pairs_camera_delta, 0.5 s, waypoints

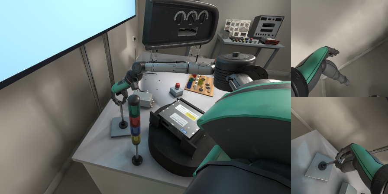R -128 28 672, -2 75 66, -100 -2 0, 4, tips 15 37 124, 24 57 125, 7 54 124, -10 43 56, -22 42 51. L -509 318 325, -2 78 63, 97 16 -17, 96, tips 15 12 123, 21 -106 124, 4 -106 125, -13 -107 122, -28 -104 102. Base. Head -42 38. Camera 1412, 2 -77 -64

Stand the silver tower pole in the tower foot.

R: position x=-1 y=+3 z=+0 rotation rx=-0.7 ry=+33.8 rz=+27.7 grip=-4 thumb thumb_x=+0 thumb_y=+13 thumb_z=-4 index index_x=-2 index_y=-8 index_z=-3 middle middle_x=+0 middle_y=-6 middle_z=-3 ring ring_x=+0 ring_y=+0 ring_z=+0 little little_x=+0 little_y=+0 little_z=+0 | L: position x=+0 y=+0 z=+1 | base forward=+0 left=+0 turn_left=+0.0
